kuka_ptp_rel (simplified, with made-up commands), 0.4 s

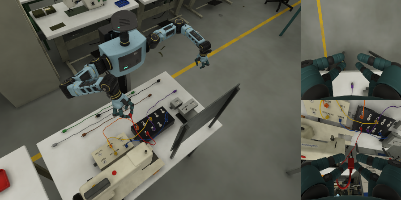R joints 118 62 -82 95 100 -96 -69, 510 -289 410, 41 16 -90, -27 96 4, 20, tips 19 -19 109, 19 18 108, -19 13 129, -19 -13 129. L joints 68 99 -65 106 -97 93 6, 367 537 181, 0 19 -98, 100 -4 0, 24, tips 19 20 109, 19 -20 109, -19 -20 131, -19 20 131. Torso joints 679. Base. Camera 954 -541 1306, -41 38 -83, 61 79 6

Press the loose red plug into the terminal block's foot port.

R: PTP_REL {A1 -3.62, A2 11.97, A3 0.64, A4 4.40, A5 -1.40, A6 2.58, A7 -9.71}
R: GRIP(20.7)
L: GRIP(23.4)
